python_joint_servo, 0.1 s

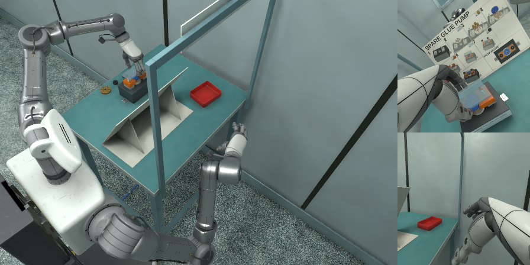R joints 27 24 -3 129 38 -74 41, 645 -168 164, 34 63 -70, 89 2 45, 104, tips 9 -10 133, 25 112 135, 7 113 135, -11 113 131. L joints 92 81 -91 83 142 -71 -72, 628 410 145, 0 0 -100, -12 99 0, 49, tips 13 -18 134, 26 -82 135, 7 -83 135, -11 -47 60. Torso joints 639. Base. Camera -19 -591 1220, 45 39 -80, 70 -71 5
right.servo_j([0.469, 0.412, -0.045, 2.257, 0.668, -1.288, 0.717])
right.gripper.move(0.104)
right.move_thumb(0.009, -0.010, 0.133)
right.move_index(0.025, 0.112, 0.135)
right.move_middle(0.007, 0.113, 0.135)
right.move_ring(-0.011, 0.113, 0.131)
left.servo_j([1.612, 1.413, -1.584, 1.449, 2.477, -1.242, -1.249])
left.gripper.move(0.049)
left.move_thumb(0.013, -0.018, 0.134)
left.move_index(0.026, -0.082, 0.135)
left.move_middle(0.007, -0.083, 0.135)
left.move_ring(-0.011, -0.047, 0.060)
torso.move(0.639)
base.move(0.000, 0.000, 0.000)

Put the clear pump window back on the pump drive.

left.servo_j([1.607, 1.412, -1.583, 1.451, 2.476, -1.238, -1.251])
left.gripper.move(0.034)
left.move_thumb(0.014, -0.038, 0.130)
left.move_index(0.025, -0.072, 0.133)
left.move_middle(0.006, -0.071, 0.132)
left.move_ring(-0.011, -0.046, 0.060)
